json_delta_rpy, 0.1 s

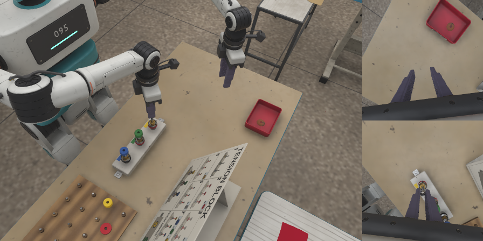R 403 66 114, 0 0 -100, 80 -60 0, 13. L 534 338 130, 0 0 -100, 73 -68 0, 44. Base. Camera 801 -361 915, -30 48 -83, 82 58 3

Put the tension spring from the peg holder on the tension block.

{"right": {"position": {"x": -0.2, "y": 0.7, "z": -3.4}, "grip": 0.08}}
